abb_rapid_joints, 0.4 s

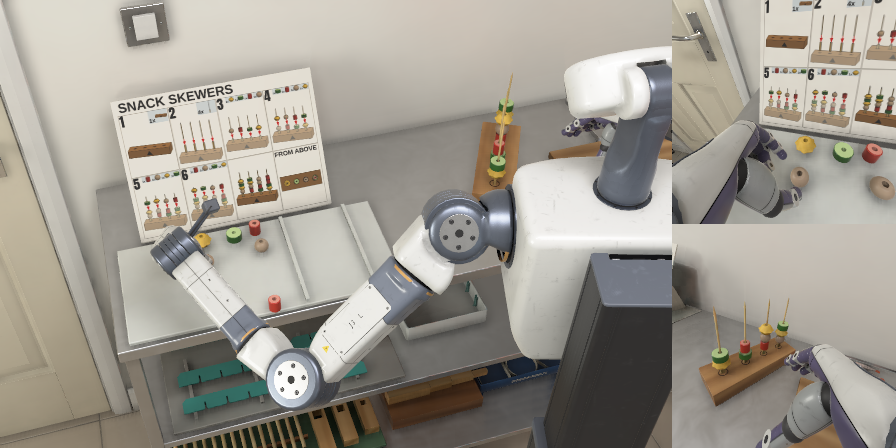R joints 74 56 -85 115 -118 36 -124, 536 -93 153, -3 48 -88, 94 32 14, 96, tips 15 -12 123, 21 106 124, 4 106 125, -13 107 122, -28 104 102. L joints -32 40 61 90 71 -62 14, 315 692 61, 39 -33 -86, -64 -77 0, 24, tips 15 -20 125, 15 -75 125, 6 -43 74, -10 -40 66, -22 -39 59. Torso joints 731. Base. Camera -840 372 1261, 72 3 -69, 2 -100 -1
T_ROB_R: MoveAbsJ [73.8,56.1,-84.6,115.2,-117.6,36.1,-123.7], vmax, fine, tool0;
T_ROB_R: g_MoveTo 96.0;
T_ROB_R: Set_thumb [15.0,-12.0,123.1];
T_ROB_R: Set_index [21.1,105.7,124.2];
T_ROB_R: Set_middle [4.0,106.2,125.3];
T_ROB_R: Set_ring [-12.5,106.7,121.6];
T_ROB_R: Set_little [-28.1,104.4,102.2];
T_ROB_L: MoveAbsJ [-32.2,39.7,61.3,90.3,70.6,-61.7,13.6], vmax, fine, tool0;
T_ROB_L: g_MoveTo 24.3;
T_ROB_L: Set_thumb [15.3,-19.5,124.6];
T_ROB_L: Set_index [15.1,-74.6,125.2];
T_ROB_L: Set_middle [6.3,-43.2,74.0];
T_ROB_L: Set_ring [-9.9,-40.4,66.2];
T_ROB_L: Set_little [-21.7,-39.0,59.4];
Set_torso [730.9];
Set_base [0.0,0.0,0.0];

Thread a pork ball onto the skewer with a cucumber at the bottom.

T_ROB_L: MoveAbsJ [-31.9,39.6,60.8,89.7,70.4,-61.2,13.1], vmax, fine, tool0;
T_ROB_L: g_MoveTo 24.2;
T_ROB_L: Set_thumb [15.2,-19.6,124.6];
T_ROB_L: Set_index [15.1,-74.3,125.2];
T_ROB_L: Set_middle [6.3,-43.2,74.1];
T_ROB_L: Set_ring [-9.9,-40.4,66.4];
T_ROB_L: Set_little [-21.5,-39.3,58.7];
Set_base [-0.1,-0.2,0.0];
